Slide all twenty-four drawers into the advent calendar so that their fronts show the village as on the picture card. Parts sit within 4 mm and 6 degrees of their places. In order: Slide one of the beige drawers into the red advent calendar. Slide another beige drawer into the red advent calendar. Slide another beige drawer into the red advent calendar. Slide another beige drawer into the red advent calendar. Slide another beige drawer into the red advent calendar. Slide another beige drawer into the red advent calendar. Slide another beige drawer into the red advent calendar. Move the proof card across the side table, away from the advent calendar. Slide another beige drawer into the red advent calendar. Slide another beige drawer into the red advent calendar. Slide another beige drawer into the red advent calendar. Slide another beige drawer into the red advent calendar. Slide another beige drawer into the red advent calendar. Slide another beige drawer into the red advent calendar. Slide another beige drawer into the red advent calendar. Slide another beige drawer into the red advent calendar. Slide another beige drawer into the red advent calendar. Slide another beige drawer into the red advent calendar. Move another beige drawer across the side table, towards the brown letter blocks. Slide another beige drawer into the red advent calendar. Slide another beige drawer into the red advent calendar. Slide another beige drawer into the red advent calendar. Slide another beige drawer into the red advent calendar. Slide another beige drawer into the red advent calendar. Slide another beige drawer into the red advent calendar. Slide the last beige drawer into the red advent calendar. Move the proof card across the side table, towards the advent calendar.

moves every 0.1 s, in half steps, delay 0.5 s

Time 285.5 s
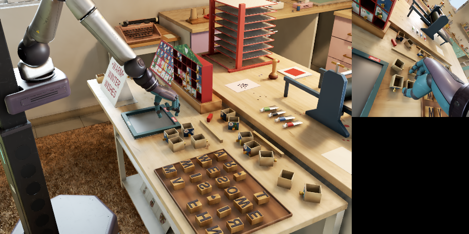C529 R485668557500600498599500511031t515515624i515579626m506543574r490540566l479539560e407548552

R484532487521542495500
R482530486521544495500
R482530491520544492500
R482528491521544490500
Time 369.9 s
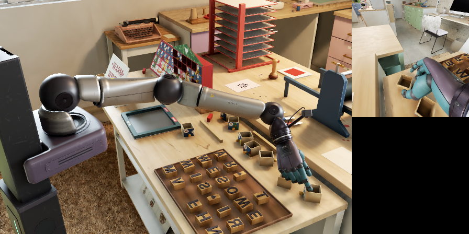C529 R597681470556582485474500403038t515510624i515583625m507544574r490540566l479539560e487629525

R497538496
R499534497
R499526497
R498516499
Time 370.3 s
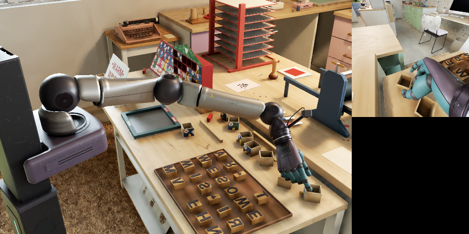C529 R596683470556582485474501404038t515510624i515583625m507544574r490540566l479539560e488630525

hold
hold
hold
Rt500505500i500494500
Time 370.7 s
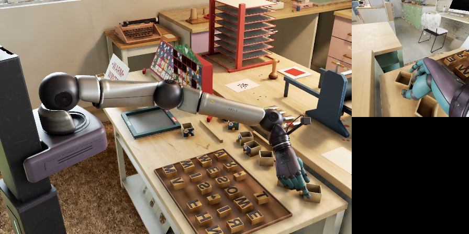C529 R596688470555582485473501404038t515510624i515583625m507544574r490540566l479539560e488633522

hold
Rt500505500
Rt500504500i500495500
Rt500503500i500495500
Rt500503500
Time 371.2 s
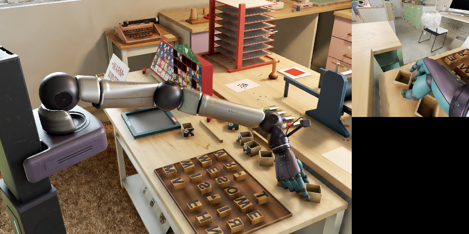C529 R596689470555582485473501404037t515511624i515582625m507544574r490540566l479539560e487634522

Rt500504500i500496500
Rt500501500i500499500
Rt500506499i500495499m500500499r500500499l500500499
Rt500510498i501491498m500500497r500500497l501500497
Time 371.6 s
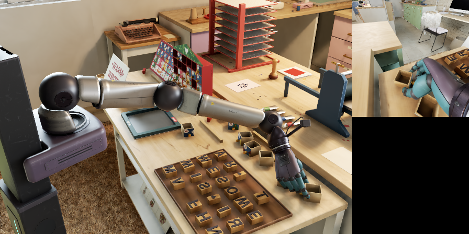C529 R596689470555582485473501404028t515517624i515575625m507544574r490540566l479539560e487634522

Rt500511498i501489498
Rt501511498i502488498m500500497r500500497
Ri501489498m500500497r500500497l501501497
Rm500500497
Rm500500497r500500497
Rm500500497r500500497l500500498
hold
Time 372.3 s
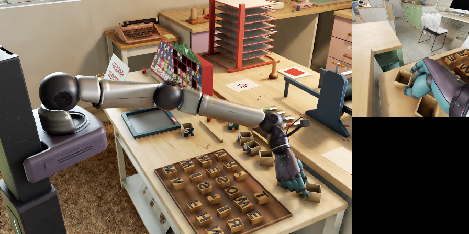C529 R596689470555582485473501404025t515519624i515573625m507544571r490540563l479539557e488634522

R498494499m500500497r500501497l500500498
R499482497
R497468501
R494454508500498500500m500501498r499501499l500501499
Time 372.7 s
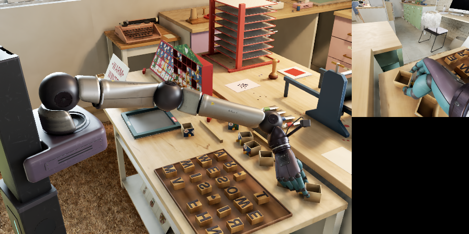C529 R596689470555582485473501404025t515519624i515573625m507544567r490540560l479540554e488634522

R483448520500496500500
R470450536500492500500
R457456554500490500500r500501499l500501499
R446464567500488500500e441472589
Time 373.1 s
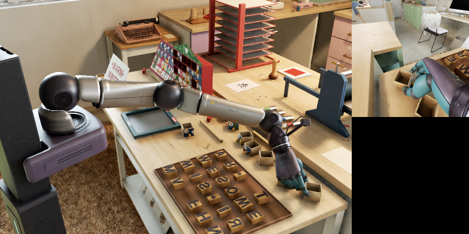C529 R596687470555582485473501404025t515519624i515573625m507544565r490541557l479540552e487632523

R439472577500488500500
R436480582500488500500
R435486588498488499500
R432490589498488499500
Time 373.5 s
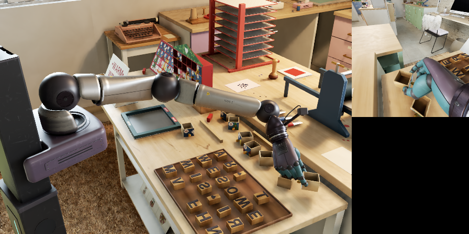C529 R592679475556582488477501403025t515519624i515573625m507545563r490542557l478541551e483627533

R433494592500488500500e415486569
R434498590500488500500
R434498590500488500500
R437496589500488500500
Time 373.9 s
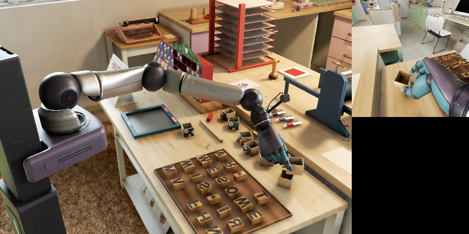C529 R582674489557582492484501401025t515519624i515573625m507545563r490542556l478542551e471625548

R436494586500488500500
R434494585500488500500e415486540
R434494585500488500500
R435492588500488500500
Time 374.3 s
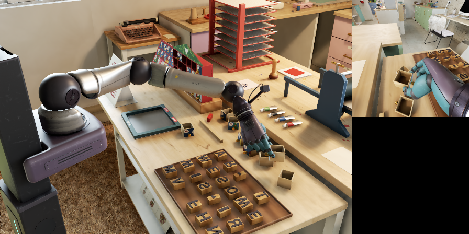C529 R571673505558582495492500400025t515519624i515573625m507545563r490542556l478542551e457624559

R437494589500488500500
R437496589500488500500e418492521
R434496590500488500500
R431492591500488500500
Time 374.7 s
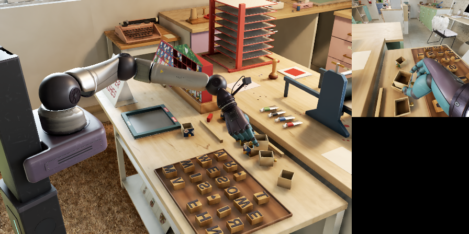C529 R560672520558581500499500400025t515519624i515573625m507545563r490542556l478542551e442623566

R431494591500488500500e418492512
R432496589500488500500
R432498585500488500500
R431496584500488500500
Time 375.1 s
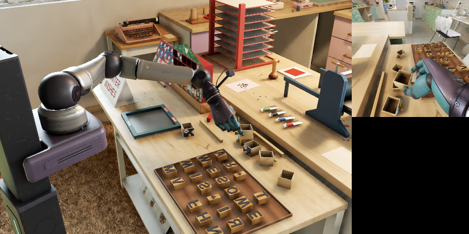C529 R550671536558581504506500400025t515519624i515573625m507545563r490542556l478542551e428623570

R430496585500488500500t500511498i502489498r500501500e429492498
R431496588500488500500
R434496590500488500500
R437498589500488500500e446496495
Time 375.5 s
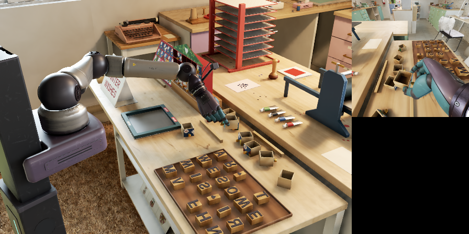C529 R538670552558581508513500401025t515519624i515573625m507545563r490542556l478542551e414623572

R437500589502488501500
R437498589502488501500
R437496589500488500500
R439494588500488500500e463492493
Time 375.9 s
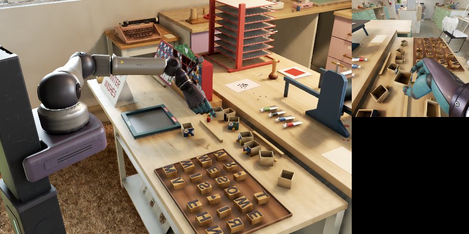C529 R527669567558581511520500402025t515519624i516573625m507545563r490543556l478542551e403623571

R441492589500488500500
R442492587500488500500
R443492585500488500500
R442496587500488500500
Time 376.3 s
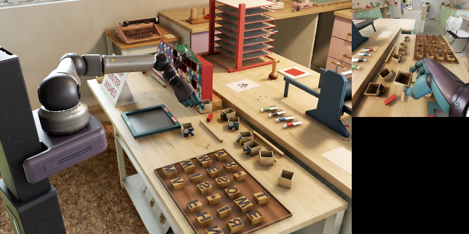C529 R516668583556581515527500404025t515519624i516573625m507545563r490543556l478542551e395623570

R446496585502488501500e490492497
R455498580503490499500
R466498575501490498500
R479498568500492500500t502511499
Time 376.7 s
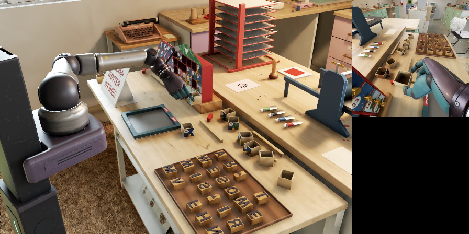C529 R506667598555581519533499406025t515519624i516573625m507545563r490543556l478542551e390623569

R495496558500492500500
R512496547
R523498534
R527500523
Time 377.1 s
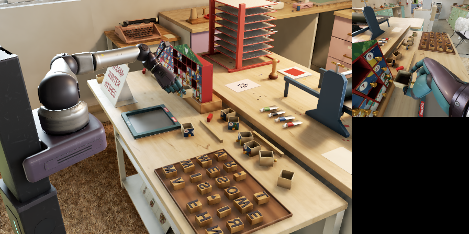C529 R498666613555581523539500408025t515519624i516573625m507545563r490543556l478542551e390623569

R523500512
R513500505
hold
hold
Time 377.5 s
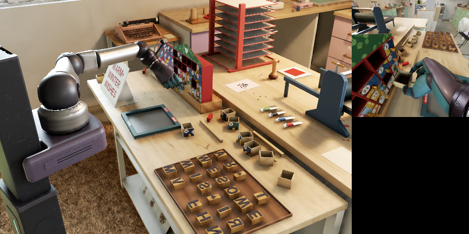C529 R499666622554581524542499409025t515519624i516573625m507545563r490543556l478542551e396622570

hold
hold
hold
R500502496
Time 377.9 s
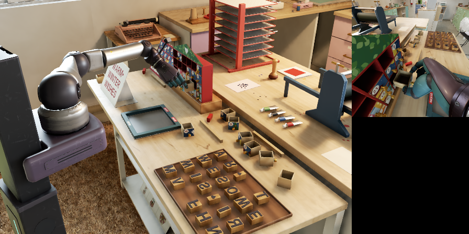C529 R502666624554581525542500409025t515519624i516573625m507545563r490543556l478542551e400622571

R501502494
hold
R502500496
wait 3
R504498500503498499500
R511496501505496498500
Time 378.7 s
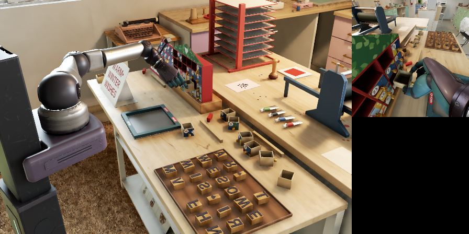C529 R502666624554581525542500409025t515519624i516573625m507545563r490543556l478542551e400622571

R511496501505496498500
hold
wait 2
R499500497500498500500
R501500498
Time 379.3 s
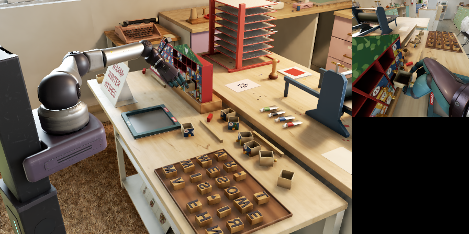C529 R503665624554580527543501410025t515519624i516573625m507545563r490543556l478542551e400622571

R503500499
R504502500
R508502502
R510502503
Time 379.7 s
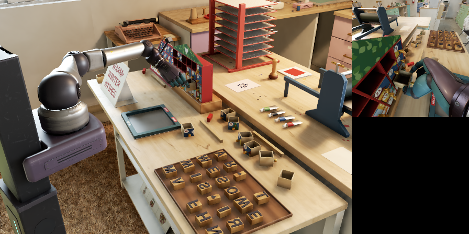C529 R504665624554580528544501410025t515519624i516573625m507545563r490543556l478542551e400622571

R515502505
R518500505
R519500507
R520500506
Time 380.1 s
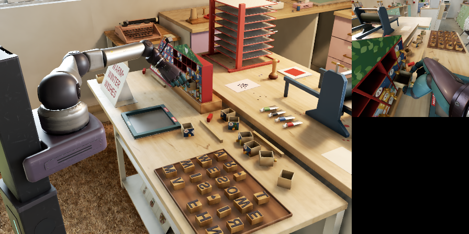C529 R504665625554580528545501411025t515519624i516573625m507545563r490543556l478542551e401622571

R520500506
R518500505
R514502503
hold
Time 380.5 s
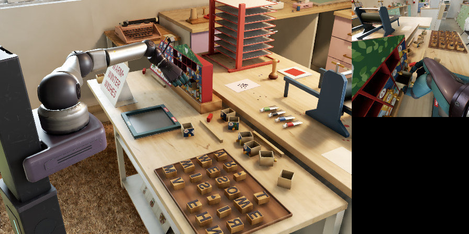C529 R507665626554580528545501411025t515519624i516573625m507545563r490543556l478542551e404622571

hold
hold
Rt501508499i500492499
Rt500503500i500497500
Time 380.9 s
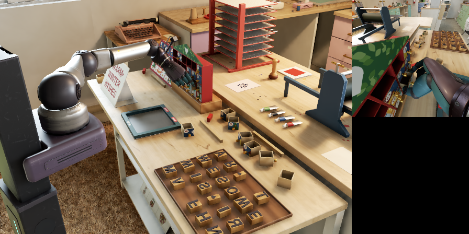C529 R510665627554580528545501411025t516519624i516573625m507545563r490543556l478542551e408621572

Rt500499500i500501500
Rt500497500i501503500
Rt500495500i500505500
R499500497t500495500i500506500m500499505r500499502l500499504
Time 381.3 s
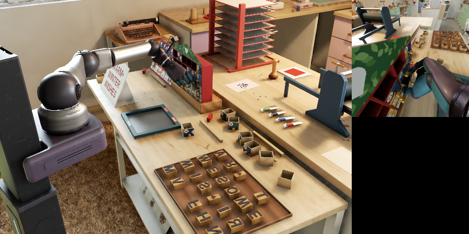C529 R510665628554580528545501411025t516519624i516573625m507545563r490543556l478542551e409621572

Rt500497500m500498507r500498506l500499503
Rm500498508r500499504l501498506
Rm500500506r500499503l500499503
R490500493m500501504r500498503
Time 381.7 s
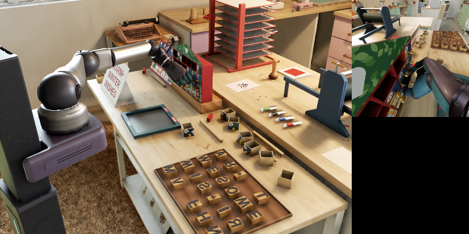C529 R511666628554580528545501411030t515516624i516576625m507545563r490543556l478542551e409622572

R480500490r500498504l500500502
R472500488e467498499
R474500489m500500501
R483502489r500501501l500500502
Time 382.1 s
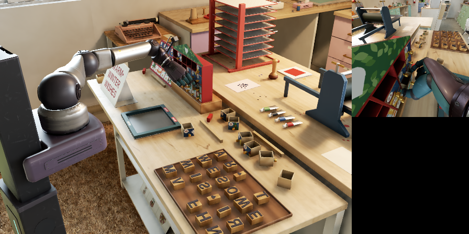C529 R510665628554580528545501411034t515513624i516580625m507543571r490541561l479540556e409621572

R492500494r500501501
Rr500501501
Rt500504500i500496500l501500501
Rt500505500l501500500
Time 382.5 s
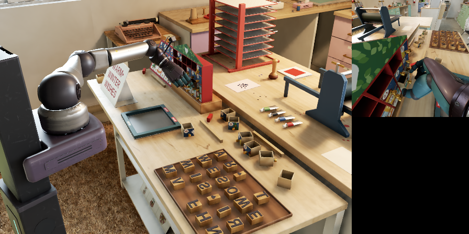C529 R507665626554580528545501411034t515513624i516580625m507544574r490539565l478540558e404622571

R499502497t500504500
Rt500504500i500497500
Rt499504500i499496500
Rt499511500i499489500
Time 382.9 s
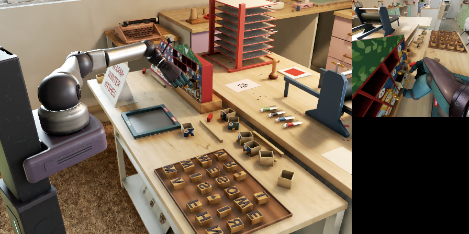C529 R506665626554580528545501411034t515513624i516580625m507544574r490540566l478540559e403622571

R500500500t500511500i500489500
Rt500501500i500499500
Rt501506499i501494499m500500499r500500499l500500499
Rt500501500i500499500m499500500r500500501l500499500
Rt501506499i501493499m500500499r500500499
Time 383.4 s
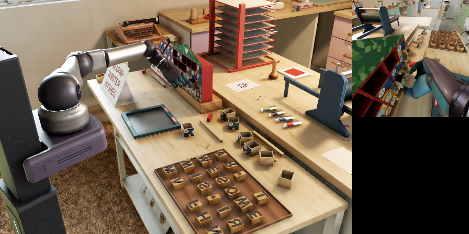C529 R506665626554580528545501411025t515519625i515574625m507544574r490540566l479540559e402622571

Rt500508498i501492498m500500497r500500497l500500498
Rt500501500i499500500m500500501r499500500l500500501
Rt500503500i500499500m499500500r499500500l500501500
Rt499497501i499504501m500500502r500500502l500500501
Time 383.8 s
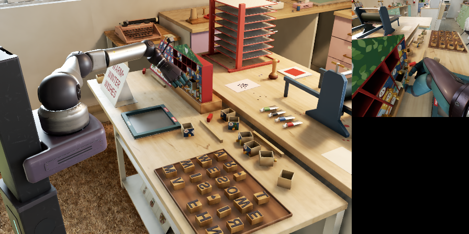C529 R506665626554580528545501411013t515527624i515566625m507544574r490540565l479540559e403622571

Rt500503499i500497499m500500499r501500500l500500499
Rt499500500i500501500m500500501r500500501l500500501
R507500499t500505499i500497499m500500499r500500499l501500499
R513500502t501508498i501494498m500500497r500500497l501500497
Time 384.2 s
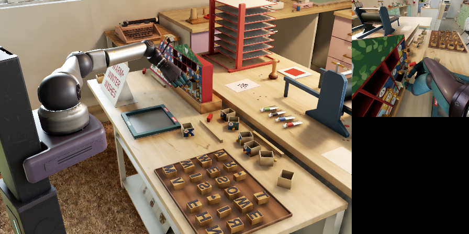C529 R506665626554580528545501411005t515533623i516561624m506543573r490540565l479539559e403622571

R521500504t501509498i501492498l501500497
R523498507t500495502i500503502m500500502r500500502l500500502
R521498508t499496501i499505502m500500503r500500503l500500502
R519500507t500499500i500500501m500500501r500501500l500501500
R515502505t500501499i500498499m500500497r500500497l500500497
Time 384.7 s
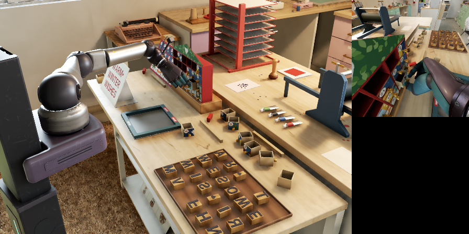C529 R507665626554580528545501411000t515536623i516560624m506544572r490540564l479539558e404622571

R512502504t500495501i499502501m500500501r500500501l500500501
Ri499505501r500500502l500500502
R502500501m500500502r500500502l500500502
Rm500500501r500500501l500500501
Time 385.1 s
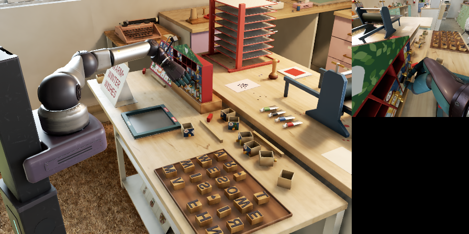C529 R510665628554580528545501411001t515536623i516560625m506543573r490540565l479539559e409622572

hold
hold
R492498494i500502500
R482494486t500495500i499507500
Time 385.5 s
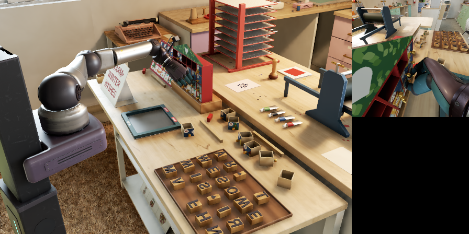C529 R511665629554580528545501411006t515532624i515562625m506543574r490540566l479540559e411622572

R470490476
R464490461500502500500t500494500i500506500
R477490443499506502500t500493500i500506500e443490493
R499494428499510502500t500494500
R528500413499512502500t500493500i500506500
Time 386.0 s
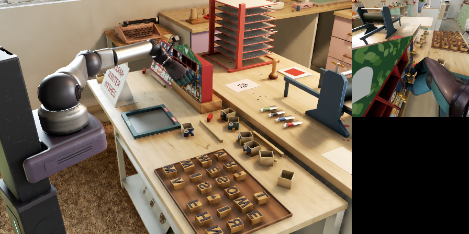C529 R511665629554580528545501411007t515531624i515563625m507543574r490540566l478539560e409622572

R549506404499512502500t500494500i500505500
R563508398499512502500t500494500i500506500
R570508394499514502500t500495500i500505500e521494504
R575510397499514502500t500496500
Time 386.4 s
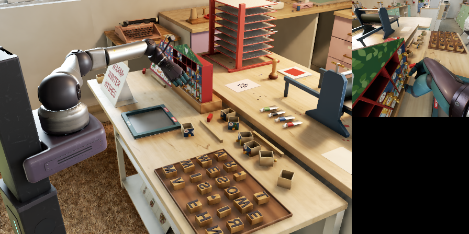C529 R506663622554580527543501410019t515523624i515571625m507543574r490540566l478539560e400621571

R576512399499514502500t500496500i500503500
R577512402499512502500
R573512400499514502500i500502500e550496503
R574512399499514502500
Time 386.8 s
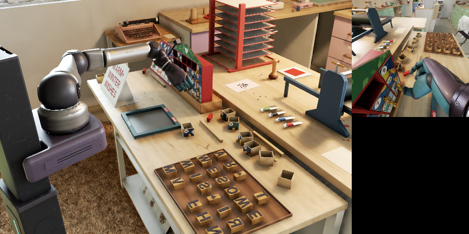C529 R514664606555581523537502407029t515516624i515578625m507543574r490540566l478539560e400620571

R576514395497514501500t500499500i500502500
R577516398499512502500i500501500
R575514401499512502500
R569514409499512502500e564496497
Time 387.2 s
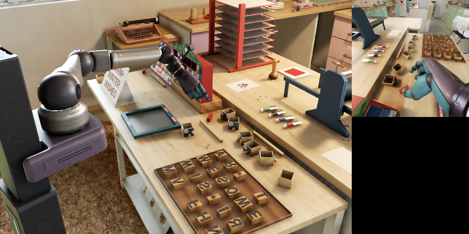C529 R527666589555581518530501405035t515512624i515581625m506543574r490540566l478539560e408621572

R563514415499510502500
R557518423500510500500
R554518429500508500500
R547524439500508500500
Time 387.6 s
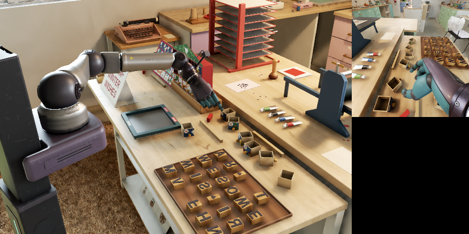C529 R540668572555582513522501402037t515511624i515583625m507543574r490540566l478539560e418621572

R539530450
R527536464500504500500
R515540479e521518490
R508538488500502500500
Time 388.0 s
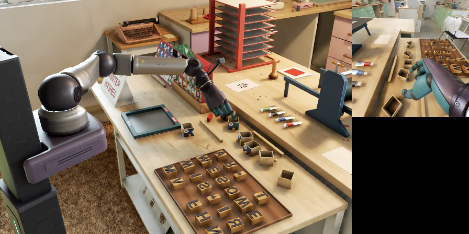C529 R550670558555583510516501401037t515511624i515583625m507543574r490540566l478539560e429622570

R505534494
R502524496
hold
hold
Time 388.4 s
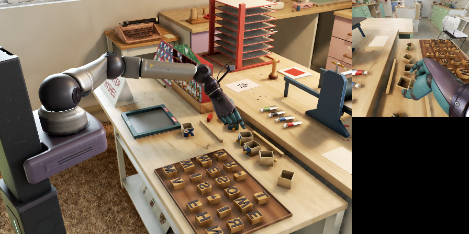C529 R557675550555583508513501401037t515511624i515583625m506543574r490540566l478539560e435625568

hold
hold
R501512498
R503522499
